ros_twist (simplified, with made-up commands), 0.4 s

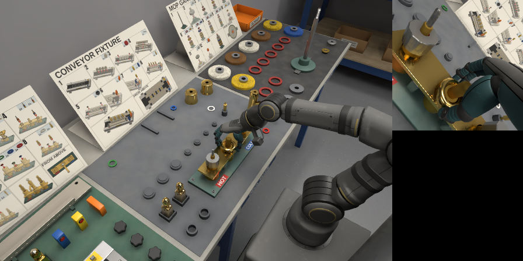R 368 -18 70, 0 1 -100, 98 18 0, 47, tips 12 10 105, 21 70 105, 6 69 105. Base. Camera 85 541 779, 41 -56 -72, -81 -59 -1

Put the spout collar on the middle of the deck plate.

twist: {linear: {x: 0.001, y: 0.001, z: 0.000}, angular: {x: 0.00, y: 0.00, z: 0.00}}
gripper: {position: 0.061}
thumb: {thumb_x: 0.000, thumb_y: -0.016, thumb_z: 0.000}
index: {index_x: 0.001, index_y: 0.015, index_z: 0.000}
middle: {middle_x: 0.000, middle_y: 0.017, middle_z: 0.000}
cmd_vel: {linear: {x: 0.000, y: 0.000}, angular: {z: 0.000}}
